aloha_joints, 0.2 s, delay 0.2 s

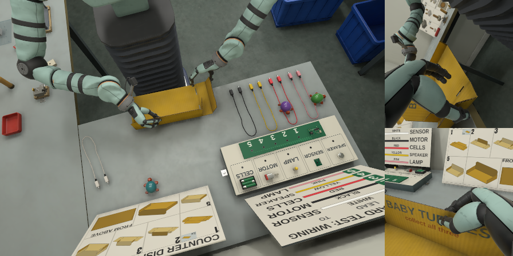R joints 35 37 -57 103 23 -44 110, 473 -15 77, 8 71 -70, 100 -8 4, 0, tips 15 35 103, 18 43 106, 3 42 105. L joints 71 72 -115 112 14 15 16, 347 194 41, 24 -21 -95, 7 98 -20, 64, tips 13 -1 104, 18 -78 105, 4 -78 105. Torso joints 305. Base. Camera 816 71 853, -33 4 -94, 27 96 -6
[1.235, 1.249, -2.013, 1.956, 0.239, 0.259, 0.274, 0.80, 0.013, -0.001, 0.104, 0.018, -0.078, 0.105, 0.004, -0.078, 0.105, 0.610, 0.646, -0.990, 1.802, 0.403, -0.764, 1.928, 0.00, 0.015, 0.035, 0.103, 0.018, 0.043, 0.106, 0.003, 0.042, 0.105, 0.305, 0.000, 0.000, 0.000]

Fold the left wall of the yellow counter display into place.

[0.979, 1.212, -1.842, 1.712, 0.166, 0.726, 0.058, 0.80, 0.012, -0.001, 0.104, 0.018, -0.078, 0.105, 0.004, -0.078, 0.105, 0.607, 0.635, -0.998, 1.782, 0.397, -0.760, 1.924, 0.00, 0.019, 0.071, 0.078, 0.015, 0.015, 0.088, 0.005, 0.029, 0.097, 0.304, 0.000, 0.000, 0.000]
